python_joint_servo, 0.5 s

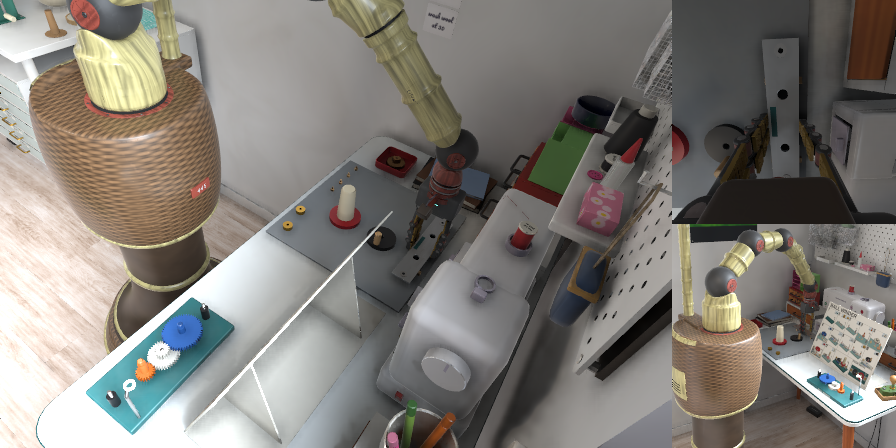R joints -15 53 28 58 0 41 -69, 723 189 784, 0 0 -100, 99 -10 0, 47. Torso joints 287. Base. Camera 821 -559 1542, -29 64 -71, 87 49 8
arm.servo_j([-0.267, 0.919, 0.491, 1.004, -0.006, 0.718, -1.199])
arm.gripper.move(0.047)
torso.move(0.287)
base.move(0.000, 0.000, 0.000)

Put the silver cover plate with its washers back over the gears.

arm.servo_j([-0.266, 0.838, 0.486, 1.050, -0.005, 0.758, -1.200])
arm.gripper.move(0.038)
